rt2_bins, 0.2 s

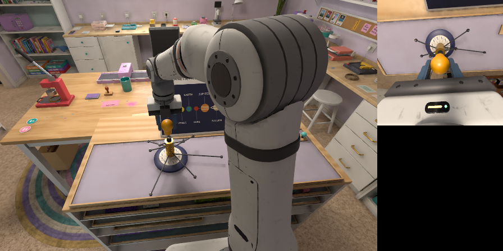R 504 164 206, 0 0 -100, 2 -100 0, 44. Base. Camera 7 141 658, 73 -8 -67, -11 -99 0

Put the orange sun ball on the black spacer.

0 127 128 126 128 128 128 175 128 128 128
